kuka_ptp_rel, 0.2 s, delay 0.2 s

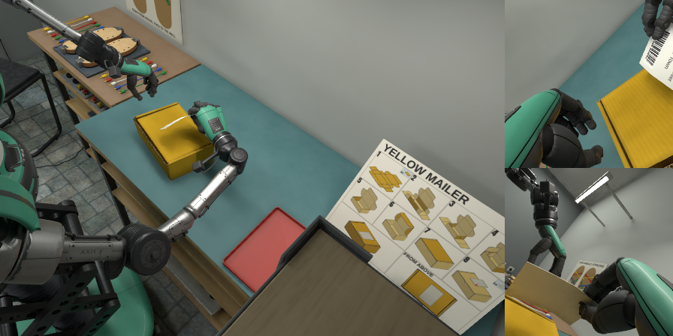R joints 51 10 -38 58 131 -68 -90, 543 89 160, -4 88 -47, -2 47 88, 0, tips 14 42 123, 21 53 125, 4 52 125, -12 47 122, -28 49 109. L joints -23 115 20 133 56 -51 78, 455 255 146, 6 0 -100, -100 -7 -6, 23, tips 15 -28 124, 21 -65 125, 4 -66 125, -12 -66 121, -28 -68 109. Torso joints 272. Base. Camera 242 -609 826, 40 50 -76, 84 -53 10

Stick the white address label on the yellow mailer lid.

R: PTP_REL {A1 -1.62, A2 -1.14, A3 0.30, A4 -0.90, A5 -0.61, A6 1.20, A7 -2.05}
L: PTP_REL {A1 -0.13, A2 0.17, A3 0.14, A4 0.02, A5 -0.03, A6 -0.03, A7 0.18}
